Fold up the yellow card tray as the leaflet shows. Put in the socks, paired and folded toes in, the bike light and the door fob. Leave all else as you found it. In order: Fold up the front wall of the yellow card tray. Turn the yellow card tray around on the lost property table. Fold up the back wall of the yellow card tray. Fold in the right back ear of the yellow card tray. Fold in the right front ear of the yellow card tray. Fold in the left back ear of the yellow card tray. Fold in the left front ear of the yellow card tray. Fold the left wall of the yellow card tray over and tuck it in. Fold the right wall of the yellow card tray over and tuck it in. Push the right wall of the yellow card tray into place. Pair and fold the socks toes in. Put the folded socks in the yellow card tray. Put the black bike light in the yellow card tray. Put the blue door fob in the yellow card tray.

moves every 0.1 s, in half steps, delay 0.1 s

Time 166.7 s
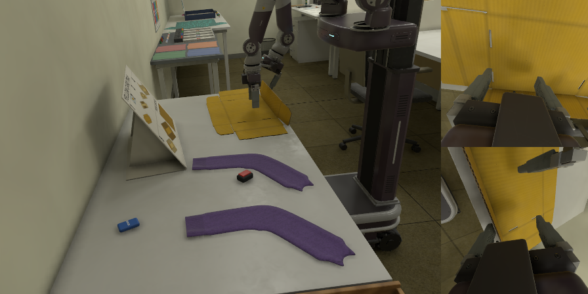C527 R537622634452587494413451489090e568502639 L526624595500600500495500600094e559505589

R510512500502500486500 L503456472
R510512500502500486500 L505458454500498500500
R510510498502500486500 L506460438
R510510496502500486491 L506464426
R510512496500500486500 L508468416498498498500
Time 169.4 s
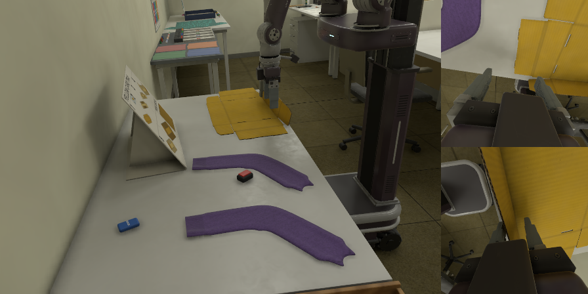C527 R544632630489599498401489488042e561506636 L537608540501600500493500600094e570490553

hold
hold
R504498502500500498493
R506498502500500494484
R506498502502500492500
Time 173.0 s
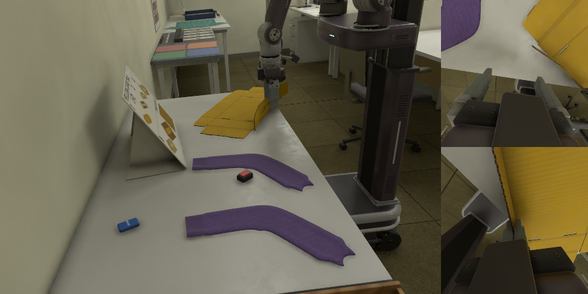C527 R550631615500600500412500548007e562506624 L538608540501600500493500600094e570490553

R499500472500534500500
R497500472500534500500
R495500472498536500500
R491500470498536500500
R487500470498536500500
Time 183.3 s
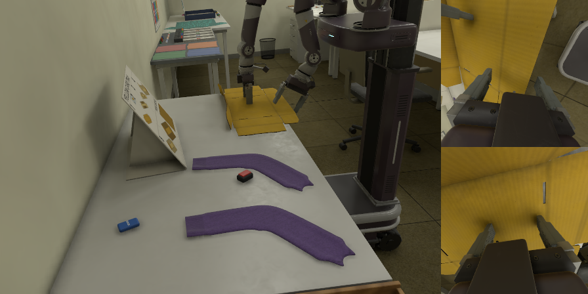C527 R523639639499600500493500600092e548517646 L560638605450587495586550507094e583519614

R502518500
R502520500
R502522500
hold
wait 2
L490500500
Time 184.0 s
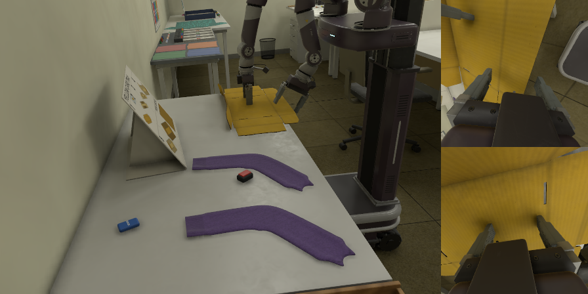C527 R523639639499600500493500600092e548518646 L561638605450586495586550507094e583520614

R502524500 L480500501502500500500
L476500501
L480500501
R502522500 L484496502
L488488500500502500500
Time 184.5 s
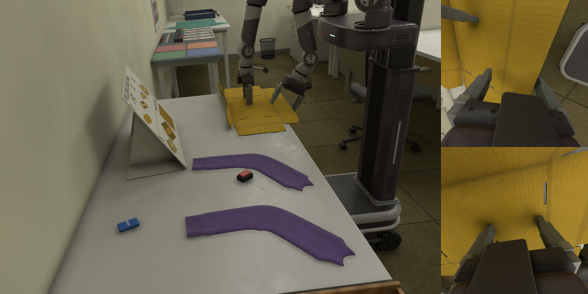C527 R523639639499600500493500600092e548518646 L556638606450586496586550507094e580519612

L492480500
L496472498
L492468498
L490468498
L486470500
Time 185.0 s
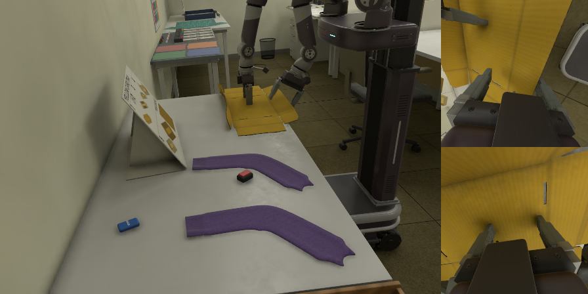C527 R523639639499600500493500600092e548518646 L555632605450587496586550507094e580513610

L484468500
L480468499
R502524500 L476468499
L476470499
L474472499
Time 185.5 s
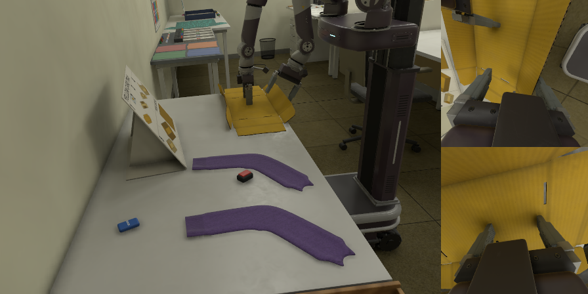C527 R523639639499600500493500600092e548518646 L551624605450587496586550506094e580505607

L470474499
L468476499
L464482499
L460486499
L458490499
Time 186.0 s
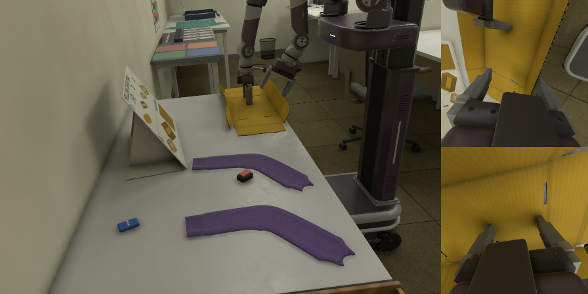C527 R523639639499600500493500600092e548518647 L545619605451587496587549506094e579500604

R502524500500498500500 L458494499
L458498499
L460502499
L462506497
L464510497
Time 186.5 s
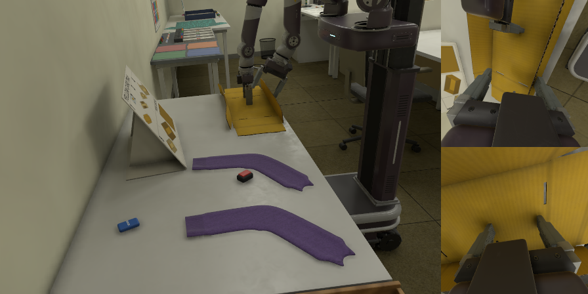C527 R523639639499600500493500600092e548518646 L536619604451587496587549506094e575501601

L466512497
L470516497
L472518497
L476518497
L480518497
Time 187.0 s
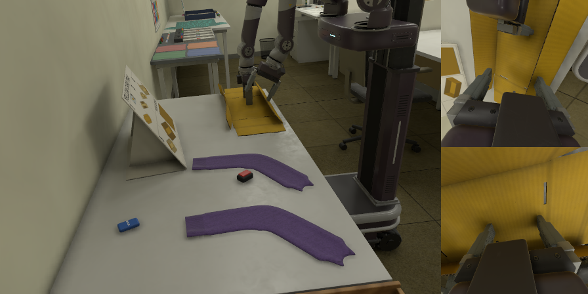C527 R523639639499600500493500600092e548518646 L529623603450587496587550507094e572505600

L484518500
L486518500
L488520500
L490518500
hold
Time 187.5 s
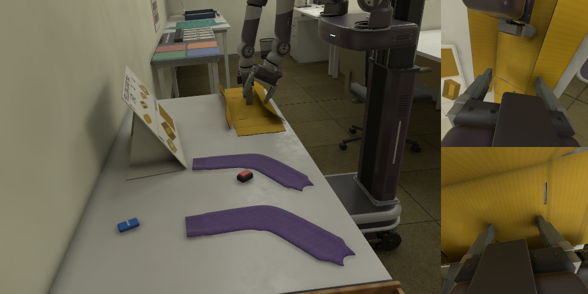C527 R523639639499600500493500600092e548518646 L528625603451587496587549507093e570507600

hold
hold
hold
hold
hold
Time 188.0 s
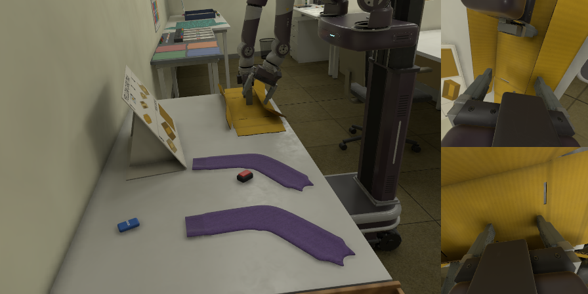C527 R523639639499600500493500600092e548518646 L527625603451587496587549507093e570508600

hold
hold
hold
hold
hold
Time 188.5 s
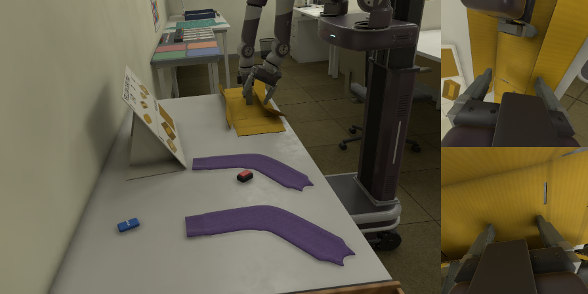C527 R523639639499600500493500600092e548518646 L527625603451587496587550506093e570508600

hold
L506500500500498502500
L516492502
L524484503
L532482503
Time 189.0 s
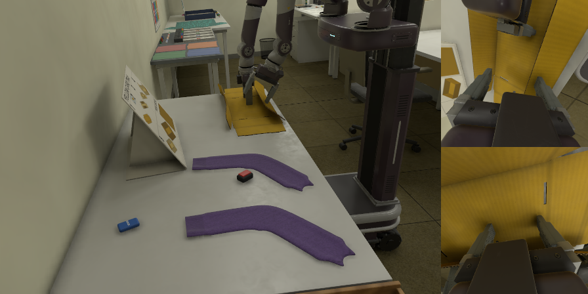C527 R523639639500600500493500600092e548518646 L530623604450587496586550507094e572505601

L538484505500500502500
L544488507500500502497
L548494505500500500500
L552498501500500496481
L554494489502500488500
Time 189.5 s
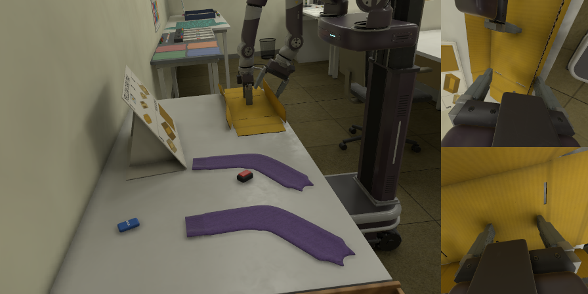C527 R523639639499600500493500600092e548518646 L542620604450587496586550507072e577501603

L553488473503500480481
L549488461503500474500
L547492455503500474480
L545502453503500474500
Re496520498 L545514451503498474480e497498454
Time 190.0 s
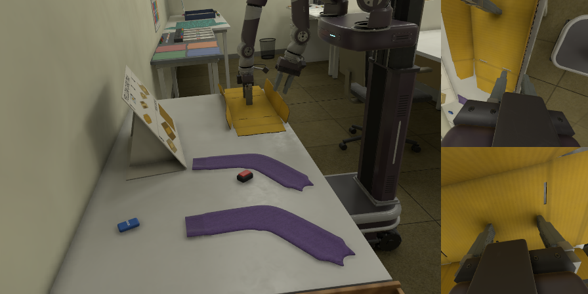C527 R523639639499600500493500600092e548518647 L556617595468595498594532508033e579494594

L543526451501498474500e493512454
L539532451501500476487e483520454
Re498518498 L533534457503500478500e481524457
L525534463503500480500
L515536468500500484500
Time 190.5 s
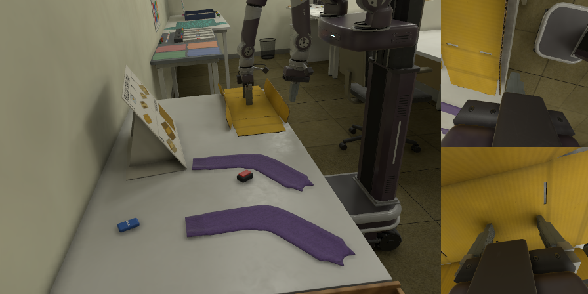C527 R523639639499600500493500600092e548518646 L565625583488599500599512509000e575499583

L511538472500500488500
L507540476500500490500
L503540478500500492500
L500536482500500492500
L498532486500500494500
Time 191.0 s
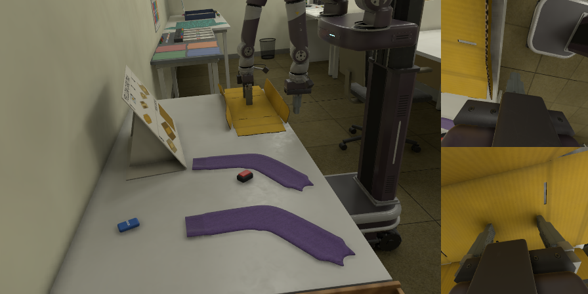C527 R523639639499600500493500600092e548518646 L567636577498600501600502508000e570509576

L498520492
hold
hold
hold
hold
hold
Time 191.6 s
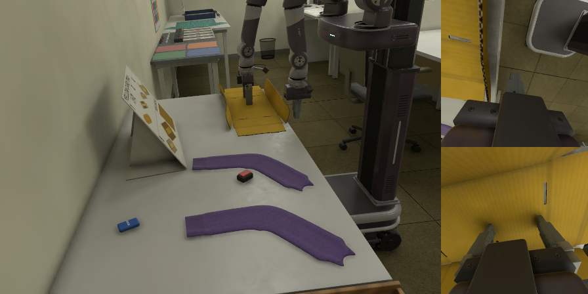C527 R523639639500600500493500600092e548518646 L567638576499600501600501508000e569511575

L496500502
hold
L496502502
hold
L498500500
hold
L494498500
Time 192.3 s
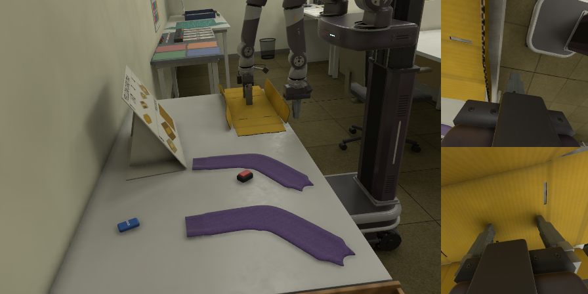C527 R523639639499600500493500600092e548518646 L566638576499600501600501508000e569511575

L484494502500500498500
L476492501
L470490499498500498500e490492502
L468492495498500498500e488494500
L466494493e490496496
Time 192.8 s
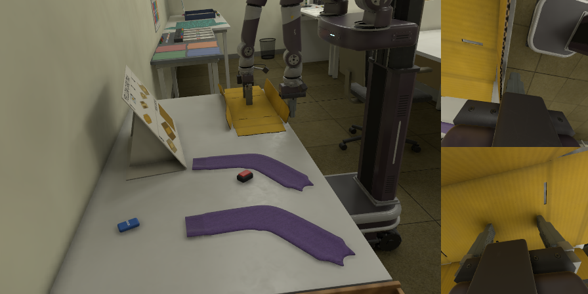C527 R523639639500600500493500600092e547518646 L561636576500600500600500508000e567510576

Re500520498 L464498489e482500492
L458498487
L456500489
L454502493
L454500501
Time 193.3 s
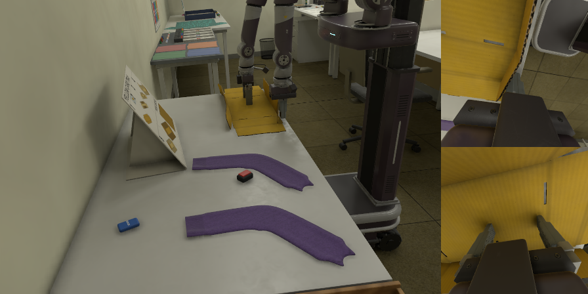C527 R522639639499600500493500600092e547518646 L551636573500600500600500508000e563510574

Re500520498 L452500509e476504507
L456500517
L459502525
L465502533500500500500
L471502539
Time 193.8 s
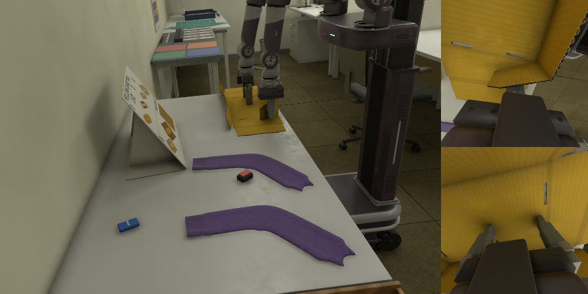C527 R522639639500600500493500600092e548518646 L539636579501600500600499508000e559512578

L479500541
L485500542
L491500542
L495500540
L499500536
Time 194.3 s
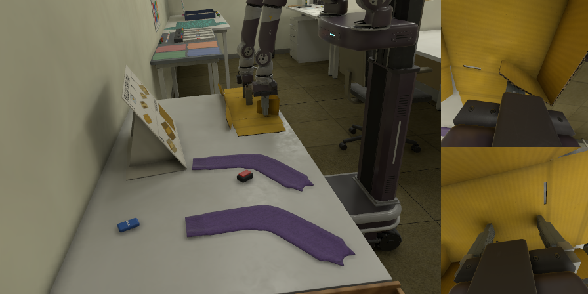C527 R522639639500600500493500600092e548518646 L537636589500600500600500508000e559513586

L505502534
L509502530
L511500524
L508498516
L502500508
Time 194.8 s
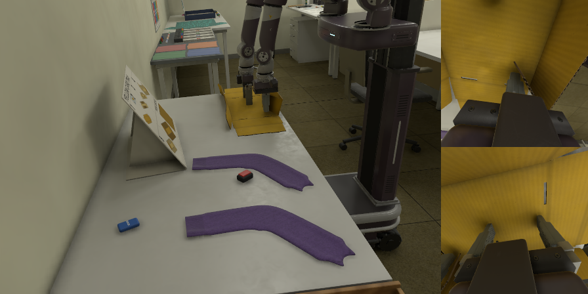C527 R522639639500600500493500600092e548518646 L539636596500600500600500508000e560513591

hold
hold
hold
hold
L490498484
L483496468
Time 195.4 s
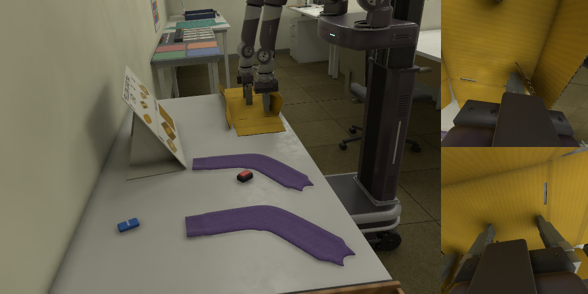C527 R522639639500600500493500600092e548518646 L539636595500600500600500508000e560513590

L485492460
L493486458
L501474456
L507464454
L515454452
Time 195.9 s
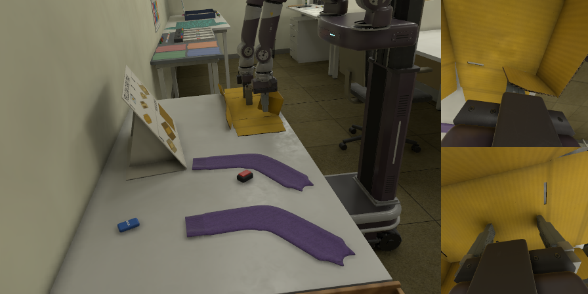C527 R522639639500600500493500600092e548518646 L537631584500600500600500508000e560508582

L517450454
L507454466
L489460480
L456464481
L431468476
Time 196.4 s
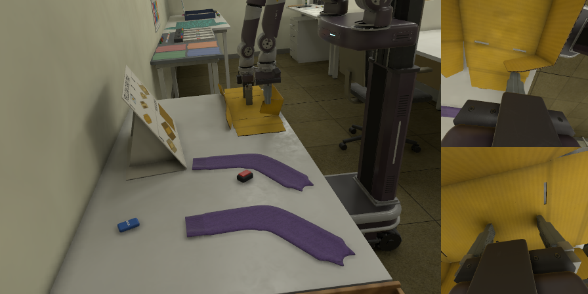C527 R522639639499600500493500600092e548518646 L536619576500600500600500508000e564498575

L421476472500500500500
L419486472
L417494478498500504500
L414500482498500506500
L414502488500500508500
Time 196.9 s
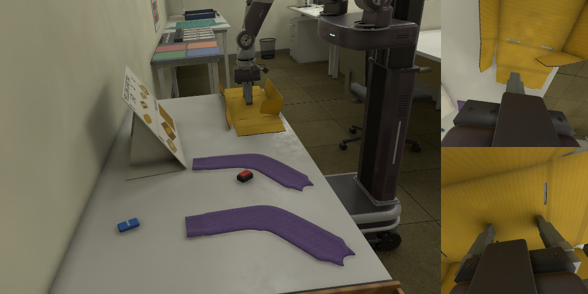C527 R522639639500600500493500600092e548518646 L514615569499600500600502508000e559504572

L418502492500502508500
L422502496498500508500
L428506496498500506500
L432522496500500504500
L440540498
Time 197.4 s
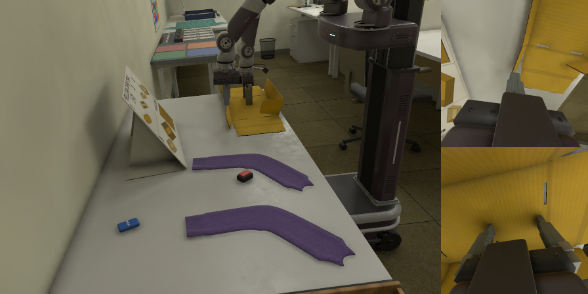C527 R522639639500600500493500600092e548518646 L493618568494600499600506508000e553518571

L464550501
L484550506
L496550506
L498552504
L498552502
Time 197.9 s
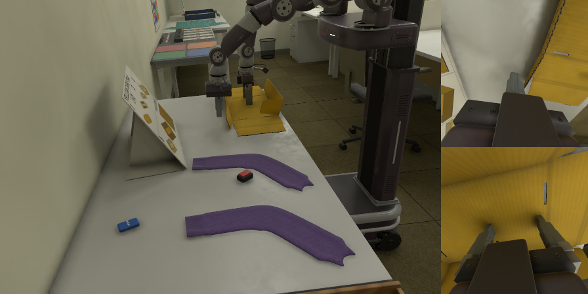C527 R522639639500600500493500600092e548518646 L490630568494600499600506508000e552536572

L500546502
L500528502
hold
hold
hold
hold
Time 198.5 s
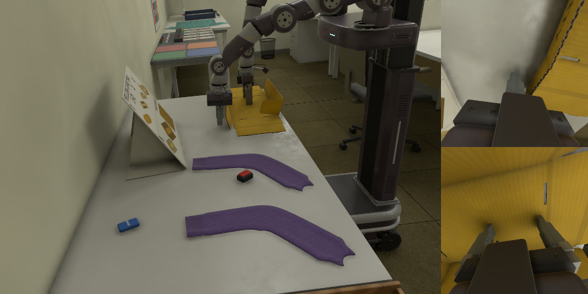C527 R522639639500600500493500600092e548518646 L490636569493600499599507508000e552542572

L510502504
L520502507500500498500
L526502509500500496500
L530502509500500494500
L534502505500500494500
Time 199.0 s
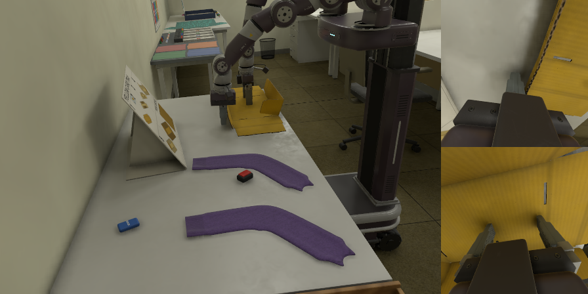C527 R522639639500600500493500600092e548518646 L495636570495600499600505508000e552537572

L538500501500500492500
L542500497
L544500497502500496500
L544502503502500496500
L544500511
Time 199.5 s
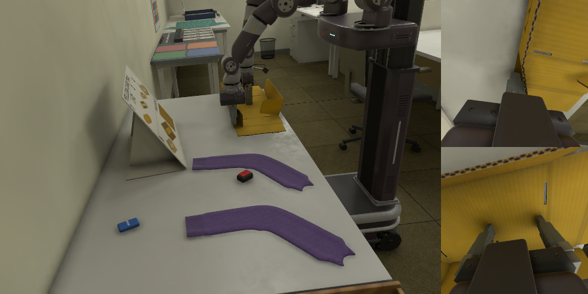C527 R522639639500600500493500600092e548518647 L507637570499600500600501508000e553528572

L543500521
L541500527
L535502533
L525500541
L517500544
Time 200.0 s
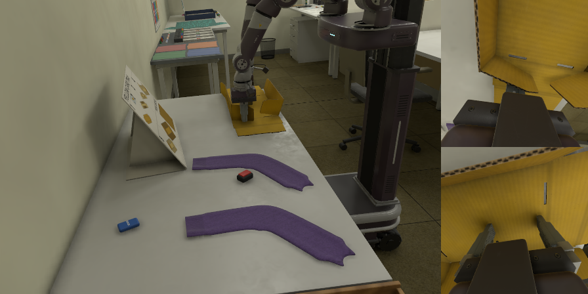C527 R522639639500600500493500600092e548518646 L516637577499600500600501508000e555522576

L511500546
L505500544
L499500544
L493500542
L487500538500500500500
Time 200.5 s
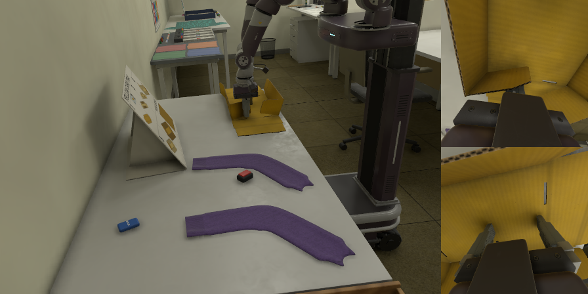C527 R522639639500600500493500600092e548518646 L517637588500600500600500508000e555522584

L481502532
L479502527
L481502522
L480500517
L488500510
